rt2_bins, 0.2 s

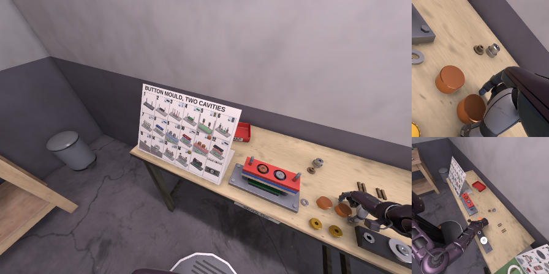R 484 -319 26, 0 0 -100, 96 29 0, 35, tips 13 6 105, 13 72 106, 5 37 62, -8 33 56, -18 33 50. Base. Camera 123 31 560, 63 30 -72, 43 -90 0

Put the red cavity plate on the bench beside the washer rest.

0 128 129 139 128 128 128 143 128 128 128 128 128 128 128 128 128 128 128 128 128 128 128 128 128 128
